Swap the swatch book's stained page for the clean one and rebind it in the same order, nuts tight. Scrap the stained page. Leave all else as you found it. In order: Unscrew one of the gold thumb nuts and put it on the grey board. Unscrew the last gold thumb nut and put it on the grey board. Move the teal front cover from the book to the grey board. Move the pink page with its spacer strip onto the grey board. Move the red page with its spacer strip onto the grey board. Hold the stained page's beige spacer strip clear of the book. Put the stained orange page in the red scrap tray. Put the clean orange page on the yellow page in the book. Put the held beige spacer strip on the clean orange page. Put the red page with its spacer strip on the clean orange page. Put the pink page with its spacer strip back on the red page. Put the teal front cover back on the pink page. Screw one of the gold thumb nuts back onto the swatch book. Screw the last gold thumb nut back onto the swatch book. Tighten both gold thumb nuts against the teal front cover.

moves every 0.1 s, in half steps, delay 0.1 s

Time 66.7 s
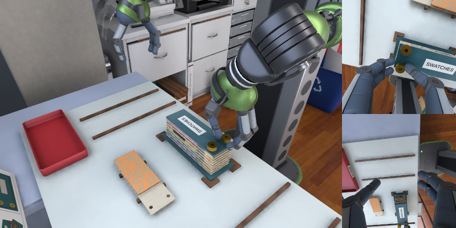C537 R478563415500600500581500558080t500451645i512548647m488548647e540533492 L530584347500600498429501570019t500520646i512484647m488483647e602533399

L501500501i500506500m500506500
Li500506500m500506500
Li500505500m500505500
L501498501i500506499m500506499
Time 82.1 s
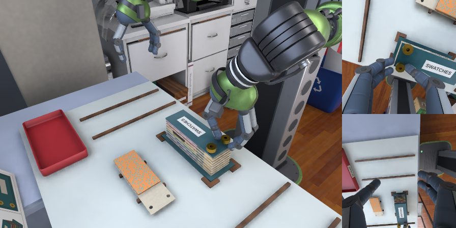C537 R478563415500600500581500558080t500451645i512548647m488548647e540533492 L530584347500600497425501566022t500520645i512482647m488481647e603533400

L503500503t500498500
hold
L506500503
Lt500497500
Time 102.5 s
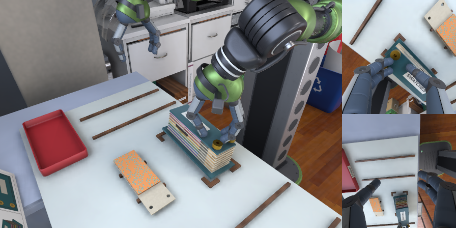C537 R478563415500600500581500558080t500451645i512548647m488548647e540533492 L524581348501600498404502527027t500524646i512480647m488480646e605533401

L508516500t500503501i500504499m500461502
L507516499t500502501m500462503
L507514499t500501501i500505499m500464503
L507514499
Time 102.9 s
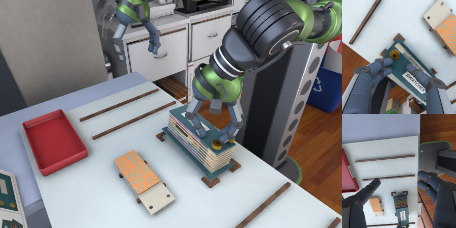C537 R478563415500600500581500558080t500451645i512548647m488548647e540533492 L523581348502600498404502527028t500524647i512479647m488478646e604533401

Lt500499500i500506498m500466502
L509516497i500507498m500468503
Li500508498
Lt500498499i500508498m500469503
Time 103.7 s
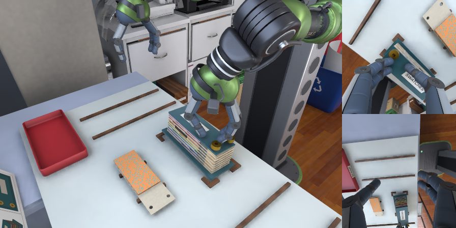C537 R478563415500600500581500558080t500451645i512548647m488548647e540533492 L522582348502600498404503527024t500521646i512480647m488478647e603533400

L508514500m500472503
L506512500i500507498m500473503
hold
L506512500m500474503
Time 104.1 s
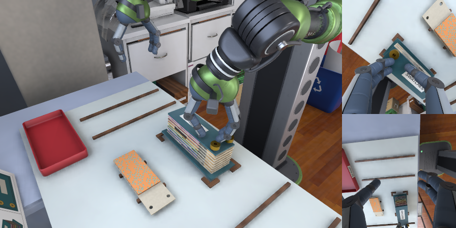C537 R478563415500600500581500558080t500451645i512548647m488548647e540533492 L522582348502600498404503527023t500520646i512482646m488479647e603533400

L506510500
L506510500m500475503
L506510500m500476503
L504510501i500505498
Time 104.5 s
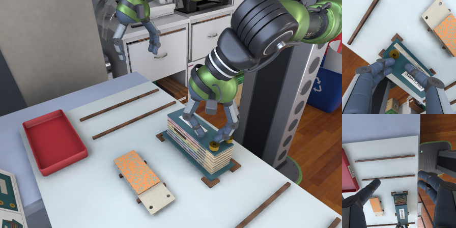C537 R478563415500600500581500558080t500451645i512548647m488548647e540533492 L521582348502600498404503527023t500520646i512483646m488478647e603533400

L504508501m500477504
L503508503i500504499m500478503
Lm500479503
L503510503m500481502
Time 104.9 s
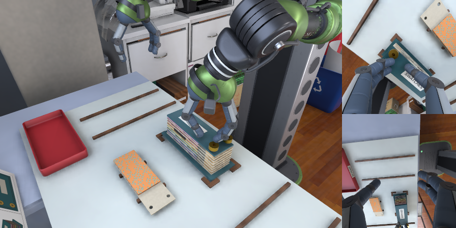C537 R478563415500600500581500558080t500451645i512548647m488548647e540533492 L521582348502600498404503527024t500520646i512482646m488477648e603533400

L504508504i500504499m500482502
L504508504m500483502
L504508504m500485502
L504506504m500486502
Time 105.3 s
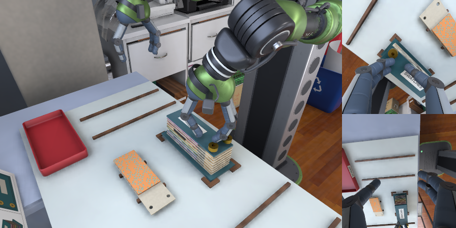C537 R478563415500600500581500558080t500451645i512548647m488548647e540533492 L520582349502600498404503527024t500520646i512483646m488476649e603533400

L501506504i500502500m500488502
Li500500501m500490501
L503504503i500498501m500492501
L503502503i500497501m500494501
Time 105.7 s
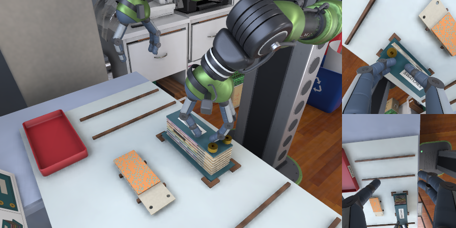C537 R478563415500600500581500558080t500451645i512548647m488548647e540533492 L520582349502600498404503527024t500520646i512485646m488474649e603533400

L503498503i500497500m500495500
Lm500497500
L503494503m500499500
L501492501i500499500m500500499
L501492501m500502499
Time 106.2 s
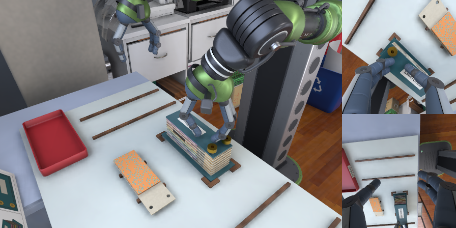C537 R478563415500600500581500558080t500451645i512548647m488548647e540533492 L520582349502600498404502528025t500520646i512482646m488474649e603533400

L501490501m500506498
L500490503m500507499
L500488503
L500486503
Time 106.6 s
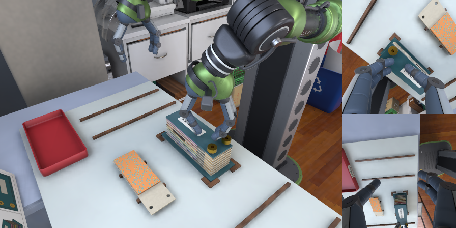C537 R478563415500600500581500558080t500451645i512548647m488548647e540533492 L520580349502600498404502528023t500520646i512482646m488478647e603533400

L501486501
L501488501
L501492501
hold
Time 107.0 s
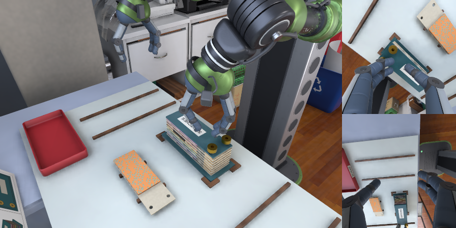C537 R478563415500600500581500558080t500451645i512548647m488548647e540533492 L520578350502600498404502528022t500520646i512482646m488481647e602533400

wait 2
R501500501
L501500501
Re503488503 Le500488500
R501500501e504478504 Le501478501
Re504470507 L501500501e501470501
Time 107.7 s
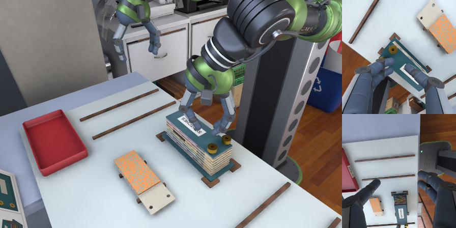C537 R478563415500600500581500558080t500451645i512548647m488548647e540533492 L520578350502600498404502528022t500520646i512482646m488481647e602533399

Re506466509 L501502501e501466501
Re506462509 Le501462501
Re506456509 Le501458501
Re506452509 Le501454501
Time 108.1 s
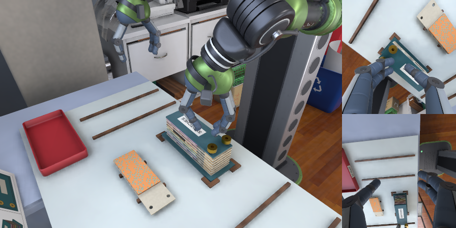C537 R478563415500600501581500558080t500451645i512548647m488548647e541527494 L520578350502600498404503528022t500520646i512482646m488481647e603527400

Re506450509 Le500450500
Re504448507 Le500450500
R501500501e504448504 Le499450499
Re503450503 Le497450497
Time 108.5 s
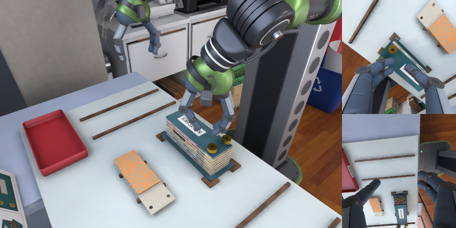C537 R478563415500600501581499558080t500451645i512548647m488548647e542518495 L520578350502600498404503528022t500520646i512482646m488481647e603519400

Re503450503 Le497450497
Re501450501 L501498501e496450496
R501498501e501452501 Le496452496
Re500458500 Le496458496
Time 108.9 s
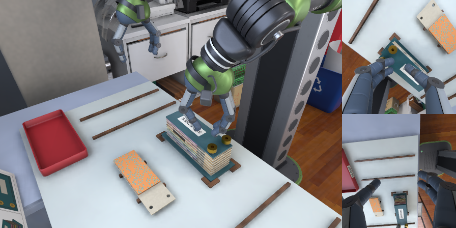C537 R478563415500600501581499558080t500451645i512548647m488548647e543509495 L520578350502600498404503528022t500520646i512482646m488481647e602510399

Re500464500 Le496464496
Re499472499 Le496472496
Re499478499 L501496501e497478497
R501496501
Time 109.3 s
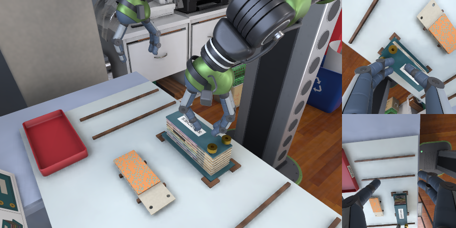C537 R478563415500600501581500558080t500451645i512548647m488548647e543502495 L520578350502600498404503528022t500520646i512482646m488481647e601503399

R501496501
hold
hold
R507500493500498500500t500508500i500493500m500493500 L503498500500504500500t500502500i500497501m500498500
R512502483t500513500i500488500m500488500 L506498500500506500500i500497501
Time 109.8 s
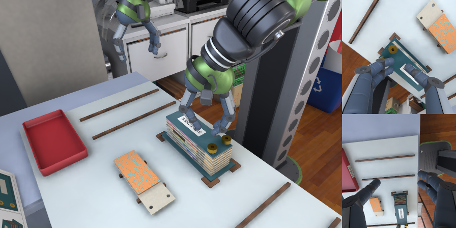C537 R478563415500600500581500558080t500451645i512548647m488548647e543501495 L520578350502600498404502528022t500520646i512482646m488481647e601501398

R519504471500496500500t500512500i500488500m500488500 L507498499500512500500i500498500
R523506464500494500500t500512500i500488500m500488500 L510498499501514501500
R531508454500492500500t500512500i500488500m500488500 L511498497501518501500
R536510445500490500500t500512500i500488500m500488500 L513498499501522501500
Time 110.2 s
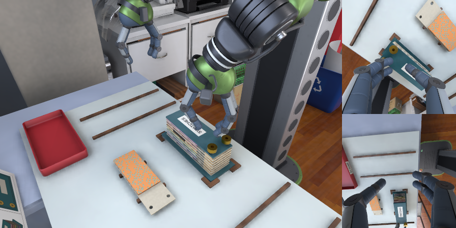C537 R481564411500600501580500560054t500464645i512535647m488535647e541501494 L521578349502600498406502534026t500522646i512479647m488479647e601501398

R539510437500490500500t500512500i500487500m500487500 L514498497500526500500
R541512433499490501500t500504499i500496499m500496499 L517498497500526500500
R544512430497490500500t500516494i500487496m500487496 L517498497501528501500
R544514430499488499500t500502499i500497499m500497499 L516496499501528501500
